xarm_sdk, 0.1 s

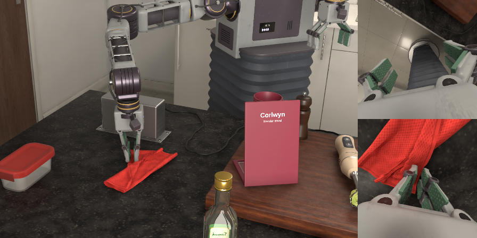R 467 -706 18, 1 5 -100, -36 -93 -5, 12. L 430 -6 270, 0 0 -100, 0 -100 0, 112. Camera 1790 -1124 761, -84 36 -41, 39 92 2
right.set_servo_cartesian([467.3, -705.6, 18.4, -177.1, 0.3, -21.0])
right.set_gripper_position(93)
left.set_servo_cartesian([429.8, -6.3, 270.1, -179.9, 0.1, 0.0])
left.set_gripper_position(850)

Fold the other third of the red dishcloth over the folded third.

right.set_servo_cartesian([467.2, -705.2, 16.3, -177.1, 0.4, -20.9])
left.set_servo_cartesian([429.8, -6.5, 270.1, -179.9, 0.1, 0.0])
